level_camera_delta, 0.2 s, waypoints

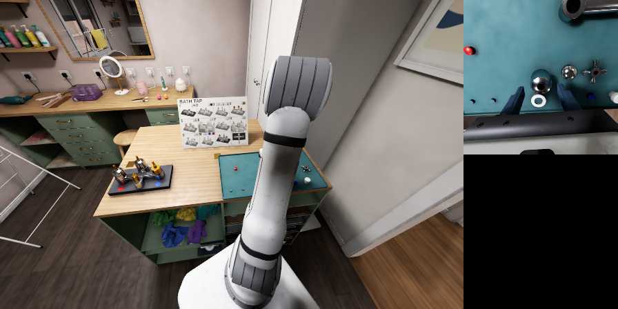R 184 583 528, 0 100 -1, 99 0 16, 62. Base. Head -31 43. Camera 657, 0 68 74, 100 0 0

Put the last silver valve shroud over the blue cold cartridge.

R500525500 B500500500 E501500
